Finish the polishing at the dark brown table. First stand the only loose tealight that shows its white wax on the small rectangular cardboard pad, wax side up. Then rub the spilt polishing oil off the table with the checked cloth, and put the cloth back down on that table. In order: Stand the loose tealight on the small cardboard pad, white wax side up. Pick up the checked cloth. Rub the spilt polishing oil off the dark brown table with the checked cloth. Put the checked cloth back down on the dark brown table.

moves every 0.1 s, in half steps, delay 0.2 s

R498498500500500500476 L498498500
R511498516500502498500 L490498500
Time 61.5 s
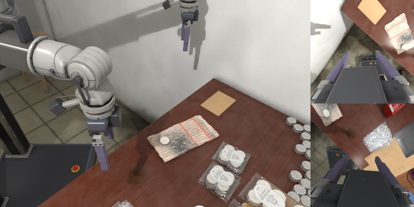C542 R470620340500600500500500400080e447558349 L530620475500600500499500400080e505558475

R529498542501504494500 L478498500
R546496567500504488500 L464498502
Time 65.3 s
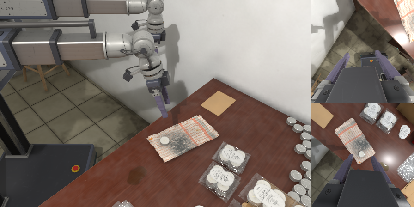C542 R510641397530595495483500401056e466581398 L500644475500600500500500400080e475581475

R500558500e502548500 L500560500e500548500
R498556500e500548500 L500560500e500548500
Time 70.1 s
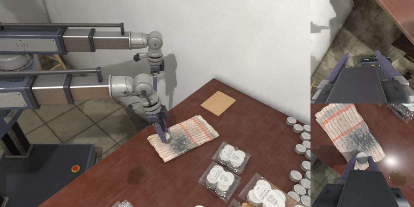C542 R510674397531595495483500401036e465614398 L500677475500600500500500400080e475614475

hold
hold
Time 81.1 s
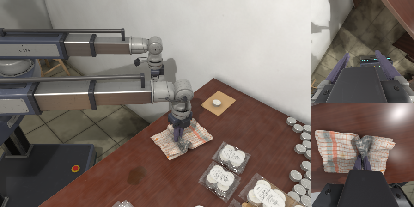C542 R522684400500600500413500450006e497621398 L500684475500600500500500400080e475621475

R444498432
R437498423
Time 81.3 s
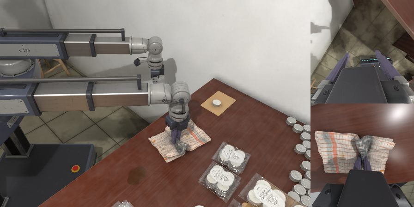C542 R518684395500600500413500450006e492621394 L500684475500600500500500400080e475621475

R434498422
R437498423
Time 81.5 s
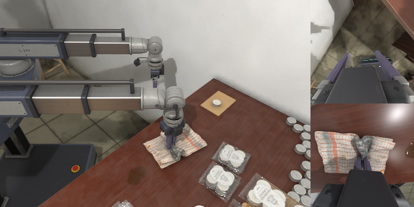C542 R512684388500600500413500450006e486621388 L500684475500600500500500400080e475621475

R437498425
R437498423
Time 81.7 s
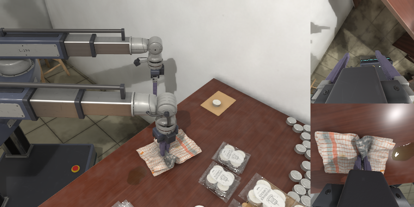C542 R506684381500600500413501450006e480621382 L500684475500600500500500400080e475621475

R437498423
R439498427
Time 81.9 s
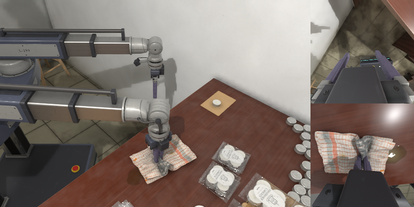C542 R500684373500600500413501450006e474621376 L500684475500600500500500400080e475621475

R442498435
R437498448
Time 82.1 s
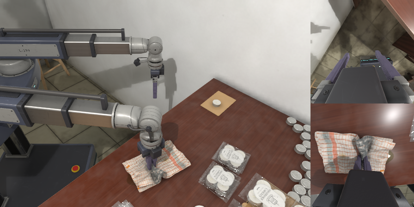C542 R494684366500600500413501450006e469621370 L500684475500600500500500400080e475621475

R431498463
R437498496
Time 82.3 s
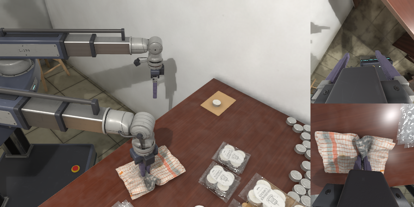C542 R486684360500600500413501450006e463621365 L500684475500600500500500400080e475621475

R452498526
R481498554
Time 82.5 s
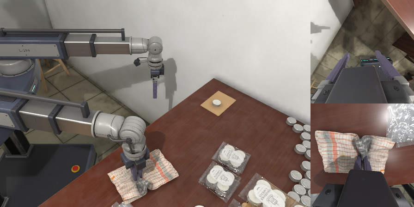C542 R482684359501600500413501450006e457621364 L500684475500600500500500400080e475621475

R511498565
R544498558
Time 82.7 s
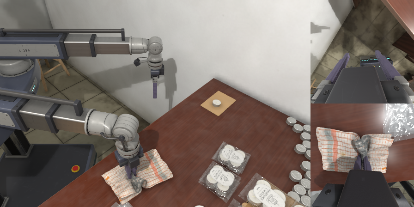C542 R479684363500600500413500450006e454621369 L500683475500600500500500400080e475621475

R563500536
R563500504
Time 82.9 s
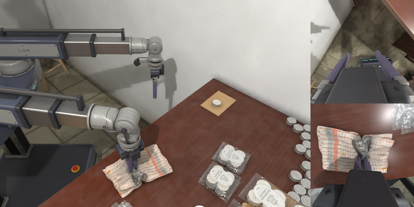C542 R482683370500600499413500450006e457621374 L500683475500600500499500400080e475621475

R548500474
R518498448
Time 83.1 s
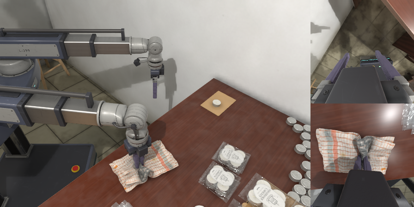C542 R489684371499600500413499450006e464621374 L500684475500600500499500400080e475621475

R487498435
R456498441500500498490
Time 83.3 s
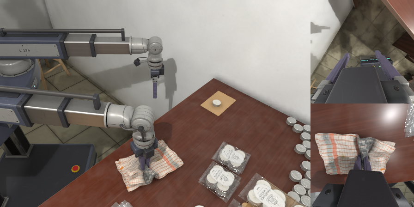C542 R491684367500600500413500450006e467621370 L500684475500600500500500400080e475621475

R437498460
R437498496
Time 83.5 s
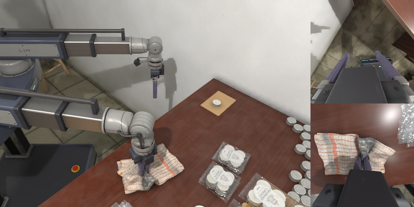C542 R488684361500600501413501450006e463621365 L500684475500600500500500400080e475621475

R450498527
R480498552
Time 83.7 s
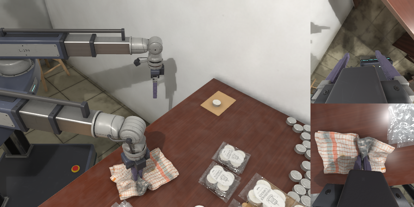C542 R482684359501600500413501450006e457621365 L500684475500600500500500400080e475621475

R511498563
R544498558
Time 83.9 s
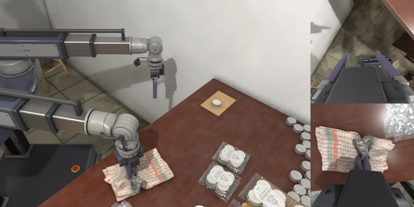C542 R479684363501600499413500450005e454621369 L500683475500600500499500400080e475621475

R563498538
R564500506
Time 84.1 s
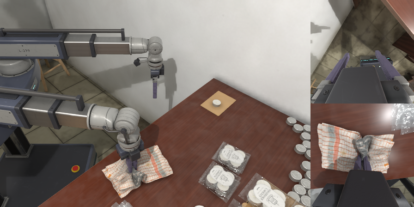C542 R482683369500600499413500450005e457621373 L500683475500600500499500400080e475621475

R548498474
R517498446
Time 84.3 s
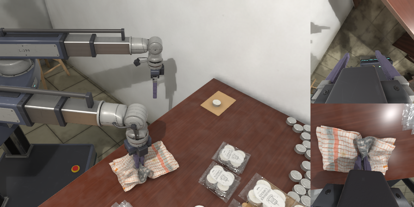C542 R489684371500600500413500450006e464621374 L500684475500600500499500400080e475621475

R487498435
R454498443
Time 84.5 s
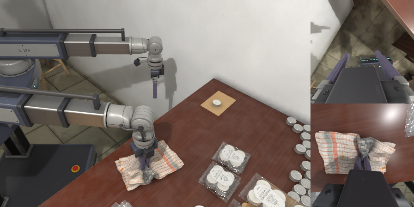C542 R491684367500600500413500450005e467621370 L500684475500600500500500400080e475621475

R437498460
R436498494
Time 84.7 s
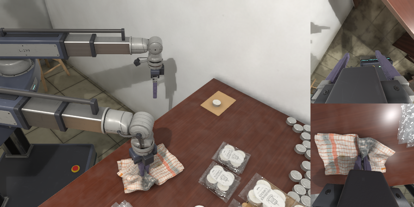C542 R488684361501600501413501450005e463621365 L500684475500600500500500400080e475621475

R449498525
R481498554
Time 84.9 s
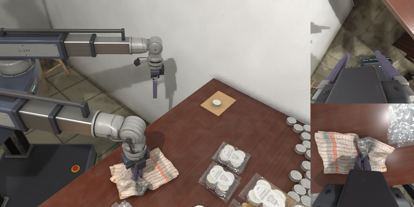C542 R482684359501600500413501450005e457621365 L500684475500600500500500400080e475621475

R511498565
R544498558
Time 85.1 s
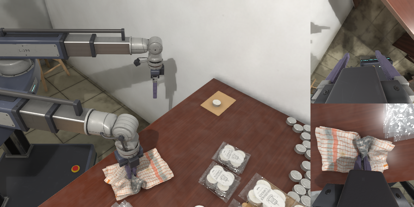C542 R479684365501600499413500450006e454621369 L500683475500600500499500400080e475621475

R561498536
R563500504
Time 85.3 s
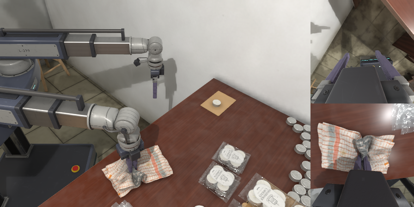C542 R482683369500600499413500450005e457621374 L500683475500600500499500400080e475621475

R548498474
R520498448
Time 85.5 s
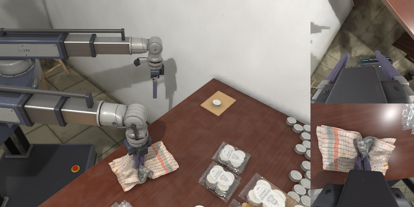C542 R488684371500600500413500450005e464621374 L500684475500600500499500400080e475621475

R487498435
R456498442
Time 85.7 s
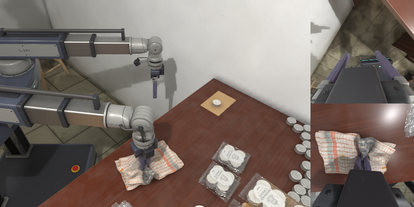C542 R491684367500600500413500450005e467621370 L500684475500600500500500400080e475621475

R437498462
R436498494
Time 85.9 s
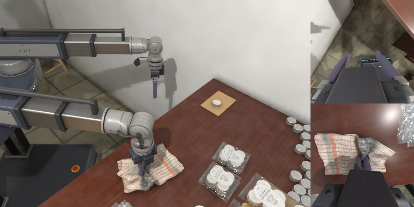C542 R488684361501600501413501450005e463621365 L500684475500600500500500400080e475621475

R449498525
R480498552
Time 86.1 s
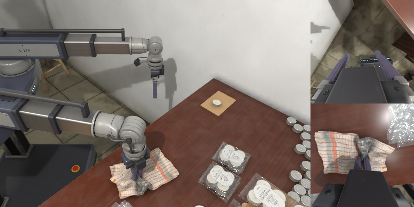C542 R482684359501600500413501450005e457621365 L500684475500600500500500400080e475621475

R511498565
R544498558
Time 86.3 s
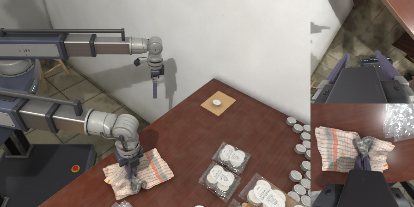C542 R479684363501600499413500450005e454621369 L500683475500600500499500400080e475621475

R561498538
R564500506
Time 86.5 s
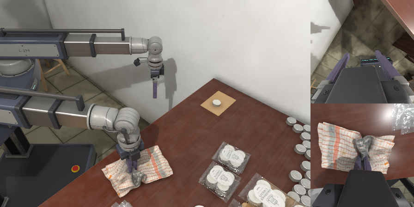C542 R482683369500600499413500450005e457621373 L500683475500600500499500400080e475621475

R548498474
R518498448
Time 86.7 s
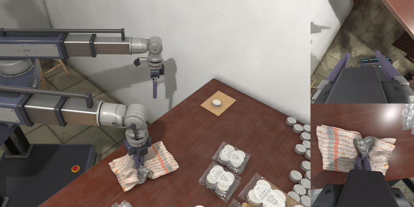C542 R488684371500600500413500450005e464621374 L500684475500600500499500400080e475621475

R487498435
R456498442
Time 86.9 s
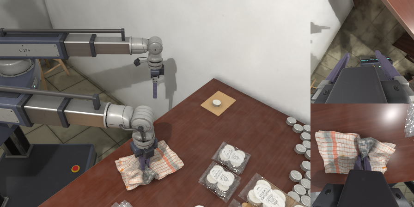C542 R491684367500600500413500450005e466621370 L500684475500600500500500400080e475621475

R437498460
R436498494
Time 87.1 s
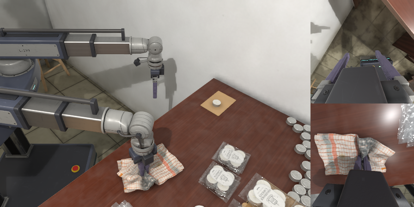C542 R488684361501600501413501450005e463621365 L500684475500600500500500400080e475621475

R449498525
R480498552
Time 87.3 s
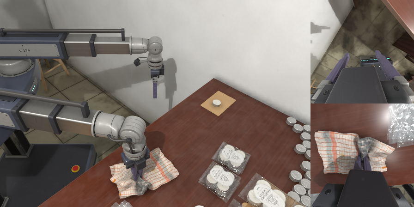C542 R482684359501600500413501450005e457621365 L500684475500600500500500400080e475621475

R511498567
R541498566
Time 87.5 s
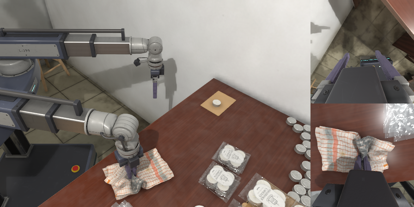C542 R479684363501600499413500450005e454621369 L500683475500600500499500400080e475621475

R561498561
R575498559
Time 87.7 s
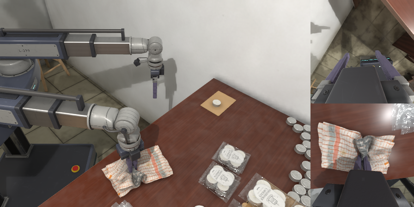C542 R482684370500600499413500450005e457621374 L500683475500600500499500400080e475621475

R579498562
R582498563
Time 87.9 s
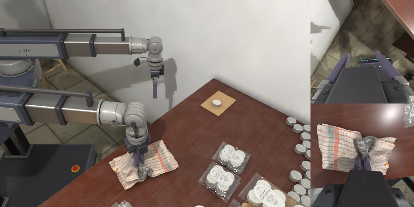C542 R489684376500600499413500450005e464621378 L500683475500600500499500400080e475621475

R584498563
R586498563
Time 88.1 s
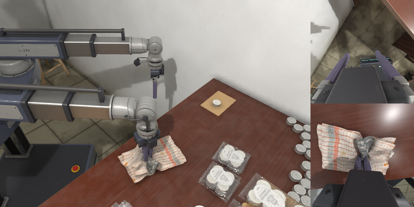C542 R497684382500600499413499450005e472621383 L500683475500600500500500400080e475621475

R583498561
R584498563
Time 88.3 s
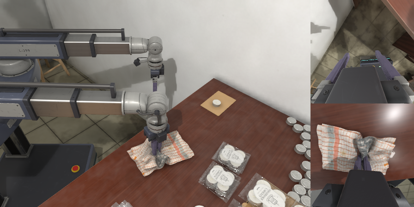C542 R505684388500600499413499450005e480621388 L500684475500600500500500400080e475621475

R581498561
R567498552
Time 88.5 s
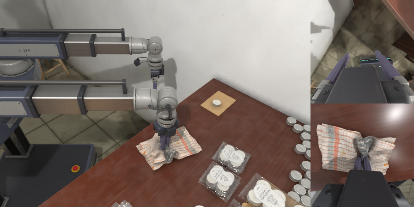C542 R513684394500600499413499450005e488621394 L500684475500600500500500400080e475621475

R551498538
R528498522
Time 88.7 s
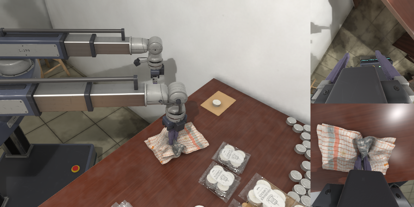C542 R520684399500600499413499450006e495621398 L500684475500600500500500400080e475621475

R512498510
hold
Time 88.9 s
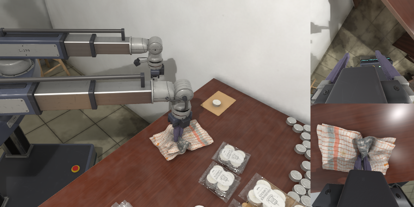C542 R523684401500600500413499450006e498621400 L500684475500600500499500400080e475621475

hold
hold
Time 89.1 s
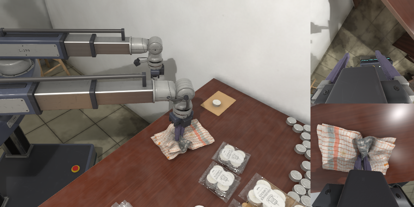C542 R523684402500600500413500450006e498621400 L500684475500600500500500400080e475621475

R503498504502500500540
R503498504502500500540
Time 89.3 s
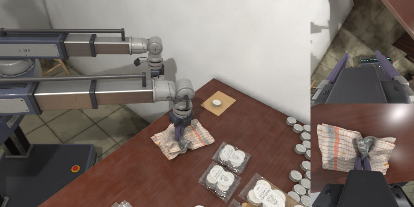C542 R523684402500600500413500450006e498621400 L500684475500600500500500400080e475621475

R502498502500500500540
R502498502500500498540
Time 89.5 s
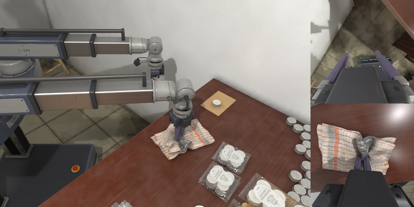C542 R523684402500600500413500450006e499621400 L500684475500600500500500400080e475621475

R500498502500500498540
R500498500502500500540
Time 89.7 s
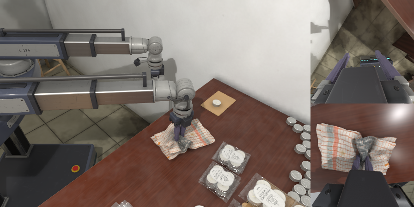C542 R524684402500600500413500450022e499621400 L500684475500600500500500400080e475621475

R500498500500500500540
R500498498500500500540
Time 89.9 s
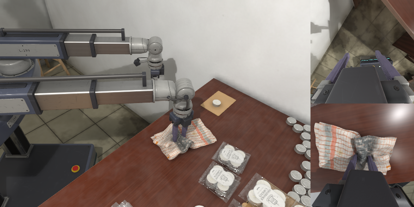C542 R524684402500600500413500450040e498621400 L500684475500600500500500400080e475621475

hold
hold
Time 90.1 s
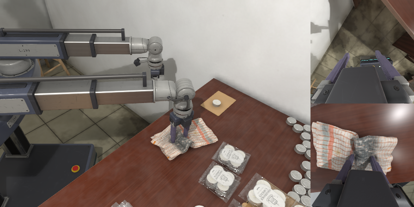C542 R524684402500600500413500450058e499621400 L500684475500600500500500400080e475621475

hold
hold
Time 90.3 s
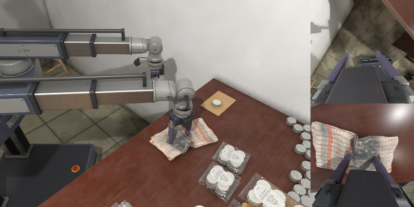C542 R524684402500600500413500450076e499621400 L500684475500600500499500400080e475621475

hold
hold
